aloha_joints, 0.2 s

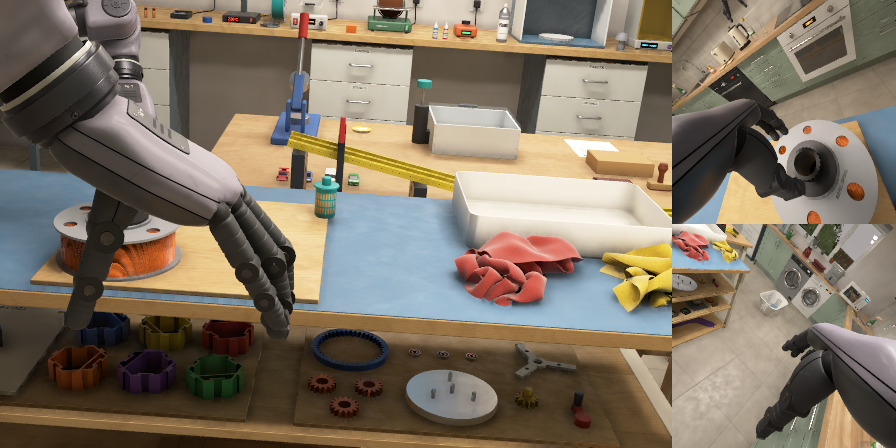R joints -44 117 120 18 -27 101, 487 -386 321, 0 0 -100, 100 0 0, 96, tips 15 -12 123, 26 105 124, 5 106 125, -16 106 122, -40 102 103. L joints 15 39 81 74 -95 -83, 442 440 159, -1 2 -100, -15 99 2, 69, tips 15 -5 125, 24 -88 125, 5 -89 125, -11 -41 66, -27 -38 60. Torso joints 801. Base. Camera 462 -867 557, 24 91 -35, 97 -23 6
[0.263, 0.685, 1.408, 1.295, -1.660, -1.450, 0.72, 0.015, -0.005, 0.125, 0.024, -0.088, 0.125, 0.005, -0.089, 0.125, -0.011, -0.041, 0.066, -0.027, -0.038, 0.060, -0.761, 2.045, 2.101, 0.321, -0.475, 1.764, 1.00, 0.015, -0.012, 0.123, 0.026, 0.105, 0.124, 0.005, 0.106, 0.125, -0.016, 0.106, 0.122, -0.040, 0.102, 0.103, 0.801, 0.000, 0.000, 0.000]

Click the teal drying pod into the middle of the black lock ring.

[0.200, 0.737, 1.490, 1.354, -1.557, -1.311, 0.72, 0.015, -0.005, 0.125, 0.024, -0.088, 0.125, 0.005, -0.089, 0.125, -0.012, -0.041, 0.066, -0.027, -0.038, 0.060, -0.761, 2.046, 2.101, 0.321, -0.476, 1.765, 1.00, 0.015, -0.012, 0.123, 0.026, 0.105, 0.124, 0.005, 0.106, 0.125, -0.016, 0.106, 0.122, -0.040, 0.102, 0.103, 0.801, 0.000, 0.000, 0.000]
